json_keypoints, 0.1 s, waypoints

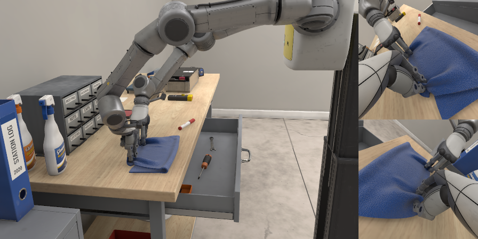R 676 48 170, 0 0 -100, -2 100 0, 8, tips 19 48 127, 24 71 133, 7 72 132, -11 43 67. L 670 218 177, 0 0 -100, -2 100 0, 0, tips 17 -39 135, 29 -52 135, 6 -54 136, -12 -46 60. Camera 282 1288 688, 18 -93 -32, -98 -18 -3
{"right": {"points": [675.8, 47.3, 289.7, 676.1, 33.8, 169.6, 675.6, 61.3, 169.7], "thumb": [18.8, 48.2, 127.5], "index": [24.3, 71.4, 133.3], "middle": [6.7, 72.5, 132.2], "ring": [-10.8, 43.4, 67.0]}, "left": {"points": [669.6, 218.3, 297.2, 669.4, 228.1, 177.1, 669.8, 208.1, 177.2], "thumb": [16.6, -39.2, 135.5], "index": [29.0, -52.3, 135.0], "middle": [5.7, -53.9, 135.6], "ring": [-11.5, -46.4, 60.1]}}

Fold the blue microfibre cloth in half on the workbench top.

{"right": {"points": [675.3, 46.0, 288.7, 675.4, 31.6, 168.7, 675.0, 60.1, 168.7], "thumb": [16.1, 44.1, 130.0], "index": [23.9, 68.9, 132.7], "middle": [6.7, 72.1, 133.3], "ring": [-10.8, 43.4, 65.7]}, "left": {"points": [669.5, 217.8, 298.0, 669.1, 227.9, 178.0, 669.7, 207.9, 178.0], "thumb": [20.5, -72.8, 121.3], "index": [20.7, -38.2, 128.8], "middle": [5.0, -39.4, 127.6], "ring": [-11.5, -46.2, 60.3]}}
